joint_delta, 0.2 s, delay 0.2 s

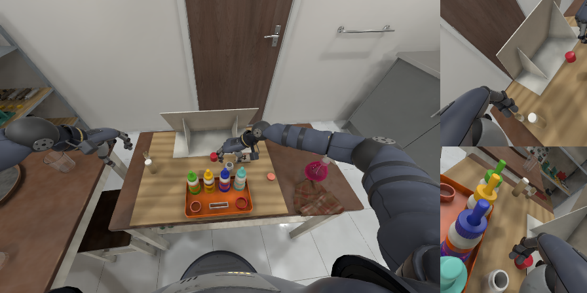R joints 66 37 -91 84 95 -41 -38, 539 -89 96, 0 0 -100, 25 97 0, 58, tips 15 10 124, 24 83 125, 6 83 126, -10 40 66, -22 40 59. L joints 73 80 -78 122 71 -53 24, 479 301 268, 0 0 -100, -92 39 0, 60, tips 15 -9 125, 24 -84 126, 6 -84 126, -10 -40 66, -21 -39 59. Torso joints 746. Base. Camera 127 -7 703, 63 -6 -77, -9 -100 0

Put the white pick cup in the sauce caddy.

R459472491437519533441501t500500500i500500500m500500500r500500500l500500500 L499500500500500501500501t500500500i500500500m500500500l500500500 B500500500
